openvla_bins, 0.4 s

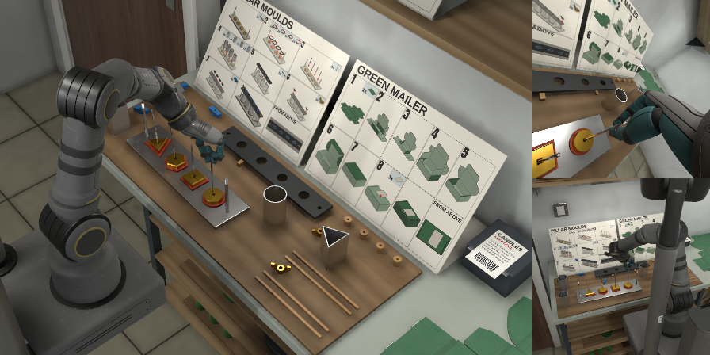R -119 -40 1725, 2 72 70, 95 21 -24, 0, tips 13 30 104, 14 45 105, 6 37 61. Base. Camera 1349, 1 -70 -71

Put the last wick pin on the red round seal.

127 132 133 128 128 128 0 128 128 128 128 128 128 128 128 128 128 128 128
